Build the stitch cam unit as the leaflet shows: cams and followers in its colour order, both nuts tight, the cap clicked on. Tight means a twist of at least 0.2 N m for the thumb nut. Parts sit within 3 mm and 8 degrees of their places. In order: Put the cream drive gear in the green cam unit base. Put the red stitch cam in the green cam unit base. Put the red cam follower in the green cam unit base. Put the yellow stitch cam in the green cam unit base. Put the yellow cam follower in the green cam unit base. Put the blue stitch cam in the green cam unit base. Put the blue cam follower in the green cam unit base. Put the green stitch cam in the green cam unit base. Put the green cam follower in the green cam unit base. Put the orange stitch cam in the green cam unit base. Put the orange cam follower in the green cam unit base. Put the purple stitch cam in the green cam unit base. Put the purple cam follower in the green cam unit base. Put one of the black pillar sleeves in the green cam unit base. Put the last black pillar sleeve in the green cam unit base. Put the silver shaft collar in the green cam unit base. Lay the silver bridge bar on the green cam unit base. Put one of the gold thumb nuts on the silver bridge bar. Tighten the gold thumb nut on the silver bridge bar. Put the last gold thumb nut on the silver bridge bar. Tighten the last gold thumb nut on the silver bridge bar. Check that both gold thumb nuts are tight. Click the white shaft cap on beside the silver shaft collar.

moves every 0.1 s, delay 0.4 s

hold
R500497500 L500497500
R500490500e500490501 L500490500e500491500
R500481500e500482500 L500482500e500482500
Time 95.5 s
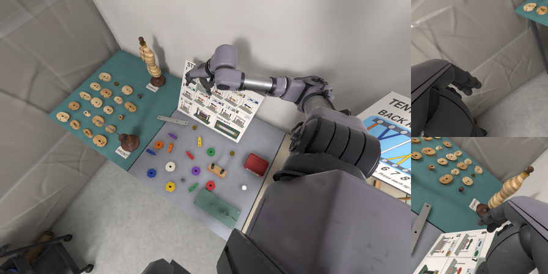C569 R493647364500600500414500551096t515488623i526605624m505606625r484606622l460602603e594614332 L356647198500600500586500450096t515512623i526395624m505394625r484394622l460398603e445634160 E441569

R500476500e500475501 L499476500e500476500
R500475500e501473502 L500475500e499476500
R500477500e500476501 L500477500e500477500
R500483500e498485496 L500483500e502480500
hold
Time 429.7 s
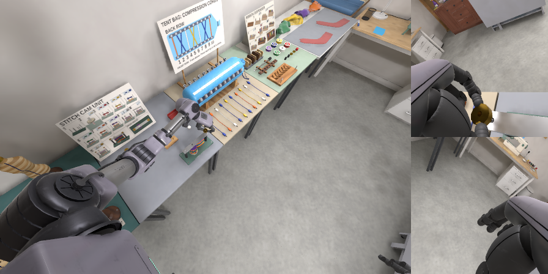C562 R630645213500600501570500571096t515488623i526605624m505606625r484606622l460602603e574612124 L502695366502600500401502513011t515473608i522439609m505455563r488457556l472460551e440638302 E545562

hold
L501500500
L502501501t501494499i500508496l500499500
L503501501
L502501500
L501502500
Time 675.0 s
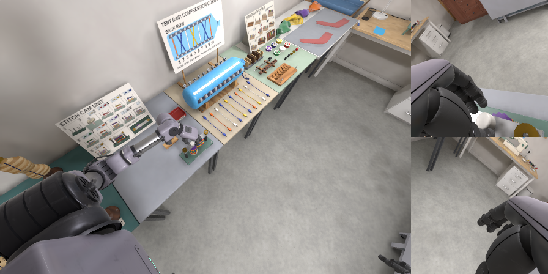C562 R630645213500600501570500571096t515488623i526605624m505606625r484606622l460602603e574612124 L483693345500600502400500499029t515475625i522431625m505431625r489460566l473462560e406638286 E545562

Lt500499500i500501500m500501500r500500499l500501500
Li500501500m500501500l500500501
Lt500504501r500500501l500500501
Lt500498500i500502500m500503500
Lt500499500i500499500m500501500l500500499
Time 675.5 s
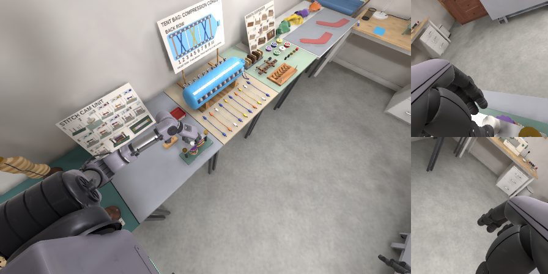C562 R630645213500600501570500571096t515488623i526605624m505606625r484606622l460602603e574612124 L483690345500600502400500499020t515469624i522434625m505433625r489460565l473462559e404637287 E545562

Lt501491498i500504499m500504499r500500499
Lt500499500i500501500m500501500r500499500
Li500499500r500500501
Lt500492498i500503500m500504499r500500499l500500499
Lt500501500i500500501m500501500r500501500l500500501
Lt500499500i500499500l500500501
Lt501494499i500503499m500503499r500500499l500500499
Lt500502501i500502500m500500501r500499500l500499500
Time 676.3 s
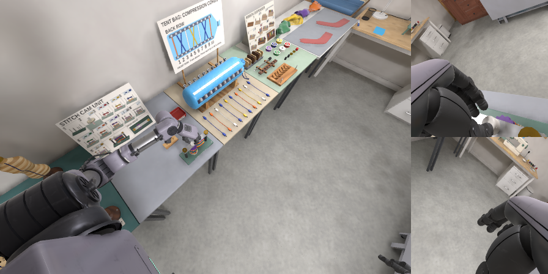C562 R630645213500600501570500571096t515488623i526605624m505606625r484606622l460602603e574612124 L483690345500600502400500499016t515467624i522435625m505437625r489460566l473463559e404637287 E545562

Lt500500501i500503501m500503501l500499500
Li500503501r500500501l500500501
Lt500495499i500503499m500503499
Lt501484494i499508497m500508496r500500497l500500498
Lt500498500i500504500m500503500r500500501l500501500
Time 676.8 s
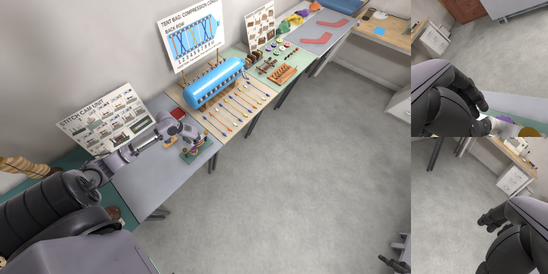C562 R630646213500600501570500571096t515488623i526605624m505606625r484606622l460602603e574612124 L483690345500600502400500499010t516464624i522438625m505439625r489460565l473462559e404637287 E545562

Lt499501502m500503501r500500501
Li500502501m500501502l500500501
Lt500498501i500505500m500504500
Lt500496499i500503499m500502499
Lt502485495i499508497m500507497r500500498l500500498
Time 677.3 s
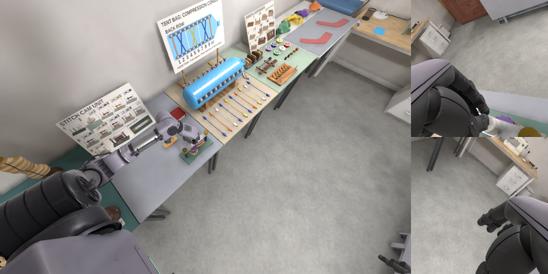C562 R630646213500600501570500571096t515488623i526605624m505606625r484606622l460602603e574612124 L483690345500600502400500499000t516458623i521444625m505445624r489460565l473463559e404637287 E545562

Lt503475489i499513495m500511494r500500497
Lt504471485i499515493m500514493r500500497l500500497
Lm500512493r500500497
Li499516493r500500497l500500498
L499502500r500500497l500500498
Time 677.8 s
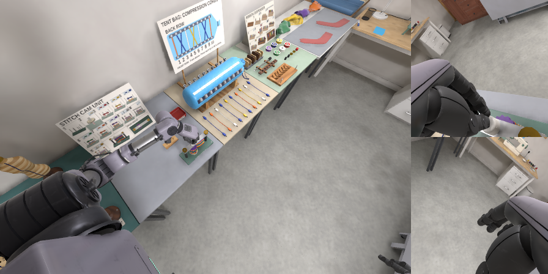C562 R630646213500600501570500571096t515488623i526605624m505606625r484606622l460602603e574612124 L483690345500600502400500499000t515456624i521447625m505450624r489460565l473462558e404637287 E545562

L499504500r500500497l500500498
L499505500r500499497l500500498
L500504501r500499497l500499498
L500503501l500499498
L500503500r500499498l500499498
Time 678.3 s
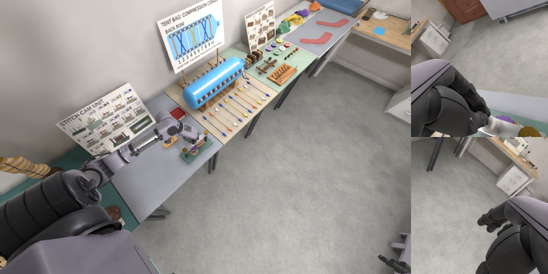C562 R630646213500600501570500571096t515488623i526605624m505606625r484606622l460602603e574612124 L482691345500600502400500499000t515454623i521447625m505451623r489460560l473462555e404637287 E545562

L499503500
L499504500r500498499l500499499
L499505500
Ll500499499
L499506500
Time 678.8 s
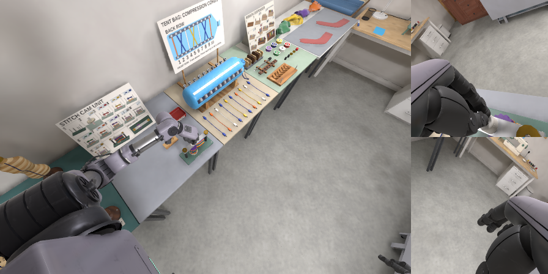C562 R630646213500600501570500571096t515488623i526605624m505606625r484606622l460602603e574612124 L483692345500600502400500499000t515454623i521447625m505451623r488458556l473461552e404637286 E545562

L498507500
hold
L498508500
L498509500
hold
hold
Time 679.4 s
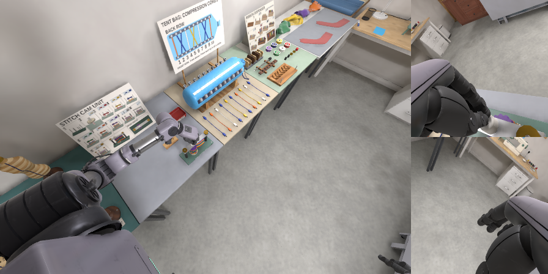C562 R630646213500600501570500571096t515488623i526605624m505606625r484606622l460602603e574612124 L483692345501600502400501499000t515454623i521447625m505452623r488457556l472460551e405638286 E545562

L498510500
L498512500
hold
L497514500
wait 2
L497510500
L498507500
L498503500
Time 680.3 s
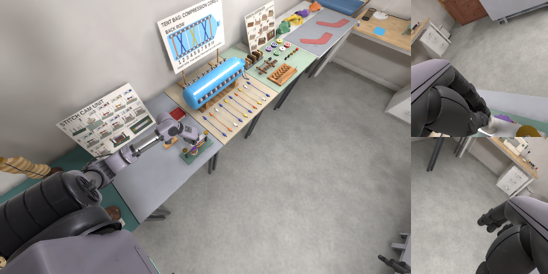C562 R630646213500600501570500571096t515488623i526605624m505606625r484606622l460602603e574612124 L483692345501600502400501500000t515454623i521448625m505452623r488457556l472460551e405638286 E545562

L499500500
L499497500
L500494500
L500495500t503483492i499509496m500505497r500501502l500501502
Lt501501499i500497500m500495500r500503506l500501504
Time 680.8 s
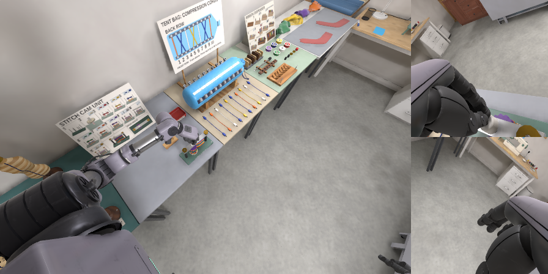C562 R630645213500600501570500571096t515488623i526605624m505606625r484606622l460602603e574612124 L483692345500600502400500499000t515454623i521447625m505452623r488457556l472460551e404637286 E545562

Lt500513501i501493499m500488501r500502506l501503506
Lt500514502i501492500m500488502r500502507l501502506
Lt500512502r500501505l500501505
hold
Lm500499500r500500502
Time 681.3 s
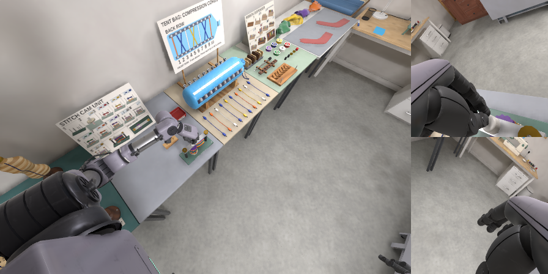C562 R630645213500600501570500571096t515488623i526605624m505606625r484606622l460602603e574612124 L482690345500600502400500499000t515455623i521445626m505448623r488459560l473461553e404637287 E545562

hold
Lt500504500i500496500m500496500
Lt500507500i501493500m500493500
L499500500
Lt500504500
hold
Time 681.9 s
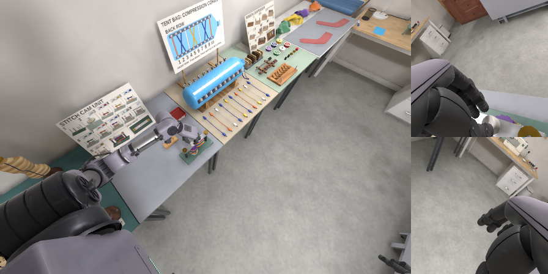C562 R630645213500600501570500571096t515488623i526605624m505606625r484606622l460602603e574612124 L483690345500600502400500499017t515469625i522437626m505437625r489460566l473463559e404637287 E545562

Li500499500
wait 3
L501501500
L501503500i500501500
L501506500
L500508500t500499500
L500509501
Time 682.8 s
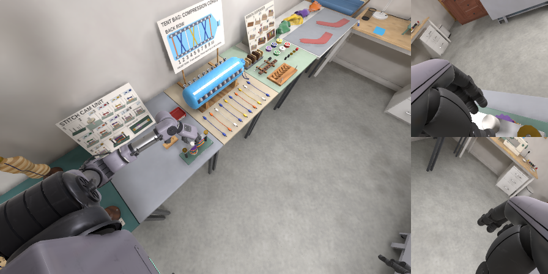C562 R630645213500600501570500571096t515488623i526605624m505606625r484606622l460602603e574612124 L482690345500600502400500499030t515476625i522430626m505431625r489460566l473463559e403636287 E545562

L500509501
L501507501
L501505500
L500502500
hold
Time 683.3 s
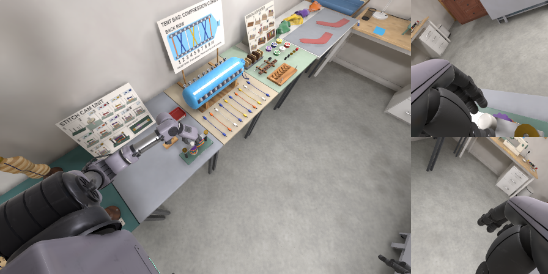C562 R630645213500600501570500571096t515488623i526605624m505606625r484606622l460602603e574612124 L482693345500600502400500499029t515475625i522431626m505431625r489460566l473463559e405638286 E545562

hold
Lt500496500i500504500m500504500
Lt500495500i499506500m500505500
Lt500495500i499506500m500505500
Lt500500499i499506500m500505500
Lt500501500i499506500m500505500
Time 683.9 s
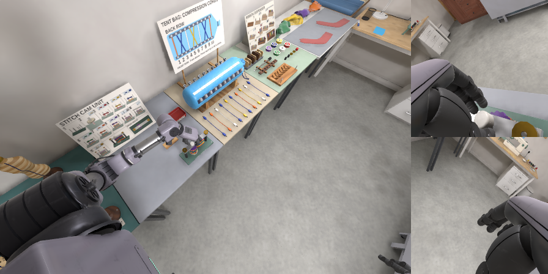C562 R630645213500600501570500571096t515488623i526605624m505606625r484606622l460602603e574612124 L483695345500600502400500499028t515475625i522431626m505431625r489460566l473463559e407639285 E545562

Li500501500m500505500
Lt500496499i500503499m500501499
Lt501491498i500503498m500501498r500500497l500499498
Lt501493499m500501499l500500497
Lt500495499i500503499r500500497
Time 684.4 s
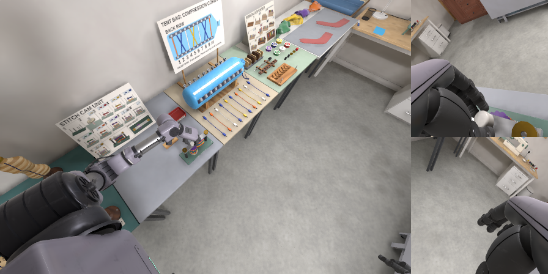C562 R630645213500600501570500571096t515488623i526605624m505606625r484606622l460602603e574612124 L483695345500600502400500499020t515473624i522439626m505438626r489460566l473463559e407639285 E545562

Lr500500497l500500498
Lr500499498
L500498500m500502499r500499498l500499499
L500497500
hold
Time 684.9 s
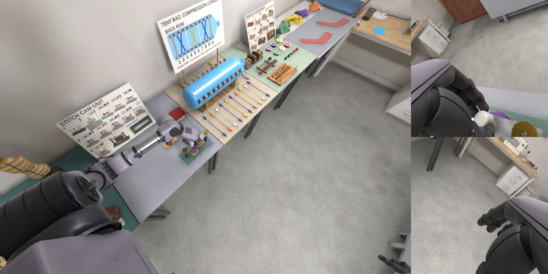C562 R630645213500600501570500571096t515488623i526605624m505606625r484606622l460602603e574612124 L483695345500600502400500499019t515472624i522439625m505438625r489460563l473463557e407639285 E545562

L500497501t501494499i500504499l500500499
L500497501m500503499r500499499
L500497501l500499499
Li500505499l500499499
Lr500500499
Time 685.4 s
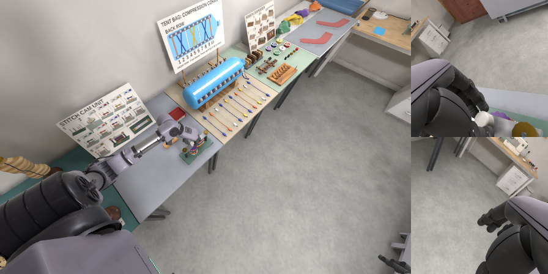C562 R630645213500600501570500571096t515488623i526605624m505606625r484606622l460602603e574612124 L483695345500600502400500499019t515472624i522439626m505438625r489459561l473462555e406639285 E545562

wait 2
Lt500497499i500502499m500501499
Lt500499500i500499500m500499500
L500496500t500501500r500500501
L500492500m500499500
L500488500
L500485500t500502500i500496500m500497500r500501502l500501502
L498484499500499500500i500495500m500497500r500501504l500501504
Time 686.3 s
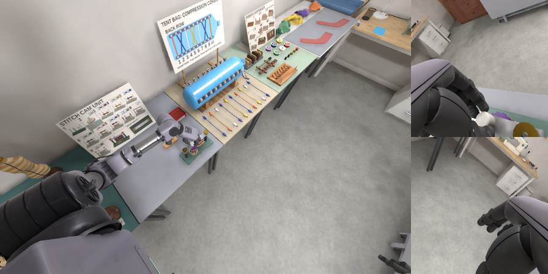C562 R630645213500600501570500571096t515488623i526605624m505606625r484606622l460602603e574612124 L483694345500600502400500499019t515472625i522438626m505438625r488458559l473461554e406638286 E545562

L497485498500497500500t500505500i501493500m500494500r500501504
L496489497500492500500t500501500i500498500m500498500r500501504l500501503
L496491496500487500500t500504500i500496500m500496500
L496494495500484500500t500502500i500499500m500498500
L496495495500483499500t500505500i500495500m500495500l500500501
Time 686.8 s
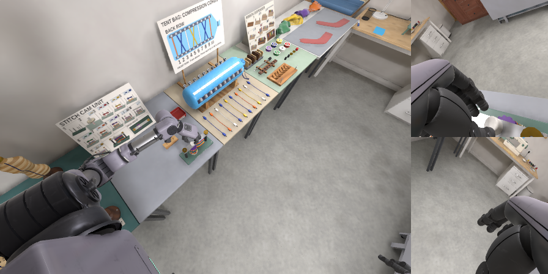C562 R630646213500600501570500571096t515488623i526605624m505606625r484606622l460602603e574612124 L482687345500600502400500498025t515474625i522434626m505434625r489459563l473462557e401635288 E545562

L496495495500482499500t500501500i500499500m500499500
L495495495500482500500t500504500i500496500m500496500
L495496495500483501500t500502500i500499499m500499500
L495496495500483500500t500505500i500495500m500495500
L494496495500483500500t500502500i500499500m500499500
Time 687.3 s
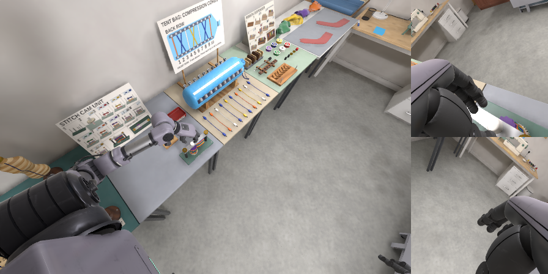C562 R630645213500600501570500571096t515488623i526605624m505606625r484606622l460602603e574612124 L480683343500600502404501474036t515479625i523429626m505429625r489460566l473463559e396634282 E545562

L494495495500482500500t500504500i500496500m500496500
L495495496501483501500t500502500i500498500m500498500
L496495495501482500500t500505500i501495500m500495500
L495495494500482500500t500502500i500498500m500498500
L494496495500483501500t500504500i500496500m500496500
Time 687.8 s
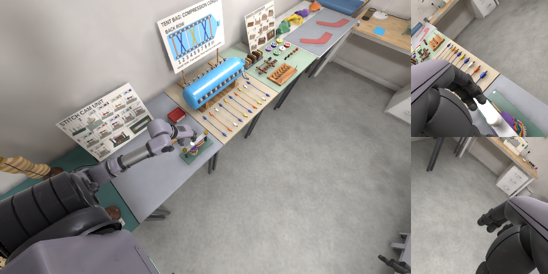C562 R630646213500600501570500571096t515488623i526605624m505606625r484606622l460602603e574612124 L477681340499600502416500445044t515483625i523425626m505425625r489460566l473462559e395636274 E545562

L495495496500483501500i500498500m500498500
L496495495500482500500t500505500i500495500m500495500
L495495495500482500500t500503500i500498500m500498500
L495496495500483500500t500505500i500495500m500495500
L495496496500483501500m500497500
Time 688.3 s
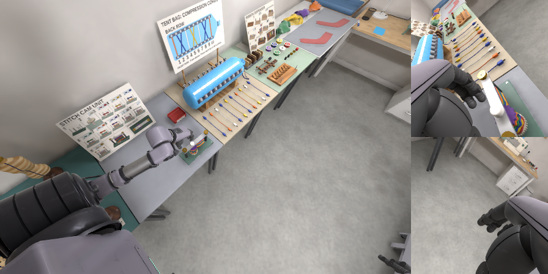C562 R630646213500600501570500571096t515488623i526605624m505606625r484606622l460602603e574612124 L475678338499600502435500424052t515488625i523420626m505420626r489460566l473462559e398640266 E545562

L495495496500483501500t500506500i501494500m500494500
L495495495500482501500t500504500m500496500
L495495495500483500500t500506500i501494500m500494500
L495496495500483500500
L495496496500483501500t500506500i501494500m500494500
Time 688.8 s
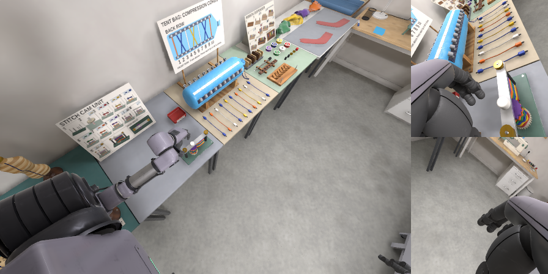C562 R630646213500600501570500571096t515488623i526605624m505606625r484606622l460602603e574612124 L472676336498600501461500408065t515494625i524414626m505414626r489460566l473462559e407646256 E545562

L495496495500483501500m500495500
L495495495500483500500t500504500i500496500m500495500
L494495495500482500500t500503500i500496500m500496500
L494495495500482501500t500501500
L495495495500482501500t501501500i500497500m500497500
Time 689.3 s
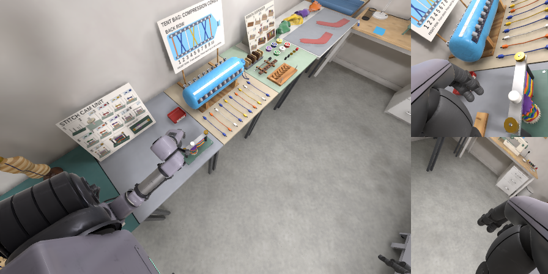C562 R630646213500600501570500571096t515488623i526605624m505606625r484606622l460602603e574612124 L470674333498600500492500400080t515502625i525406626m505407626r489460566l473462559e418650249 E545562

L496495495500483500500
L495495495500483500500t500503499i500498499m500497499
L495495496500483501500m500498500
L494495496500482501500t500503499i500498499m500497500
L495495496500482500500
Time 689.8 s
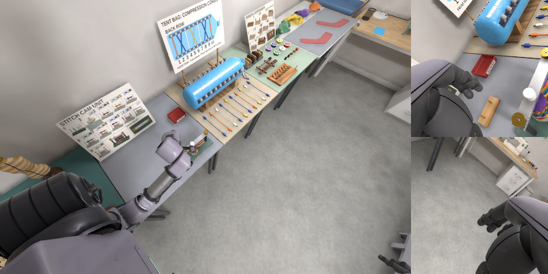C562 R630646213500600501570500571096t515488623i526605624m505606625r484606622l460602603e574612124 L467671330498600500523500403091t515506625i525400626m505401626r489460566l473462559e428652245 E545562

L494496495499483500500t500503499i501494498m500497500
L494496495499483500500
L495496495500485501500i501494498
L496497496500487501500m500499500
L498498498500492500500
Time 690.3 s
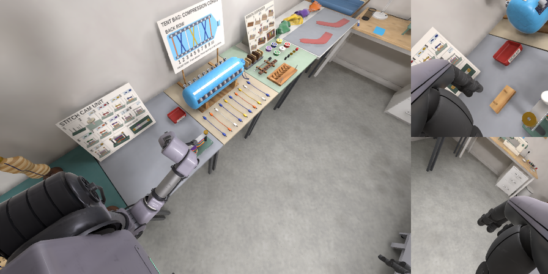C562 R630646213500600501570500571096t515488623i526605624m505606625r484606622l460602603e574612124 L464668328498600500552501415096t515510624i525401626m505396626r489460566l473462559e436652245 E545562

L499499500500496500500
hold
L500500500
hold
hold
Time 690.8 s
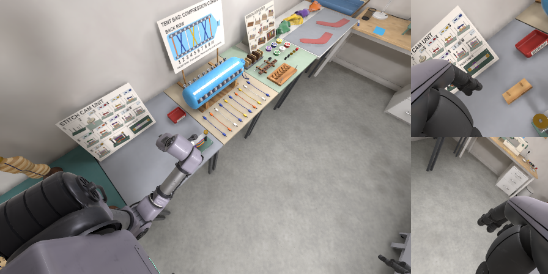C562 R630645213500600501570500571096t515488623i526605624m505606625r484606622l460602603e574612124 L462667326498600499571500430096t515512623i526398625m505394626r489460566l473462559e440653247 E545562

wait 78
L494499498
L487498495
L478498491
L473497488
L470497487
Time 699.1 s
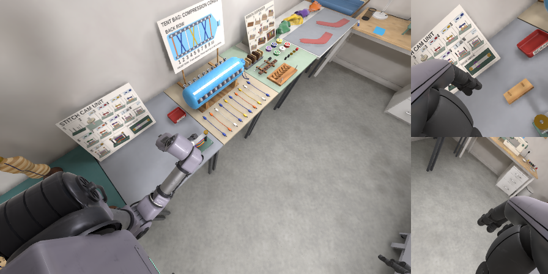C562 R630646213500600501570500571096t515488623i526605624m505606625r484606622l460602603e574612124 L462667326498600499572501430096t515512623i526396625m505394626r489460566l473462559e440653248 E545562

L470497487
L470497488
L470498488
L475498491
L482498493
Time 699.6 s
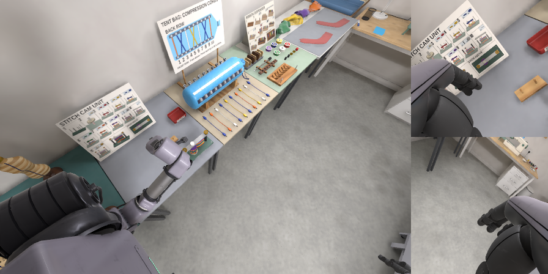C562 R630646213500600501570500571096t515488623i526605624m505606625r484606622l460602603e574612124 L451665321498600499572501430096t515512623i526396625m505394626r489460566l473462559e426651245 E545562

L491498497
hold
hold
hold
hold
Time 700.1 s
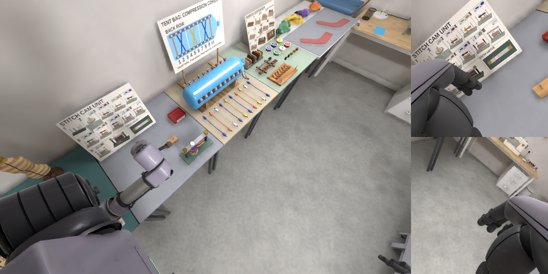C562 R630646213500600501570500571096t515488623i526605624m505606625r484606622l460602603e574612124 L437664316498600499572501430096t515512623i526396625m505394626r489460566l473462559e402643244 E545562

hold
hold
hold
hold
hold
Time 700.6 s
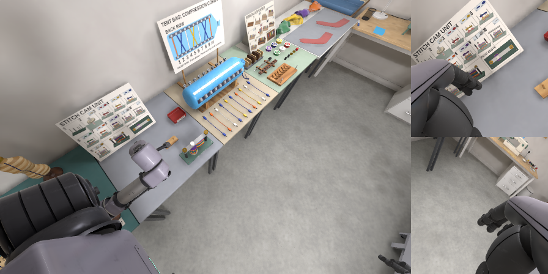C562 R630646213500600501570500571096t515488623i526605624m505606625r484606622l460602603e574612124 L437664315498600499572500430096t515512623i526396625m505394626r489460566l473462559e402643244 E545562

hold
hold
hold
hold
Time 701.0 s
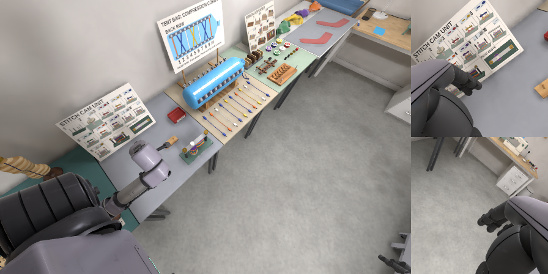C562 R630646213500600501570500571096t515488623i526605624m505606625r484606622l460602603e574612124 L437664315498600499572501430096t515512623i526396625m505394626r489460566l473462559e402643244 E545562

hold
hold
hold
hold
hold
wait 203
done
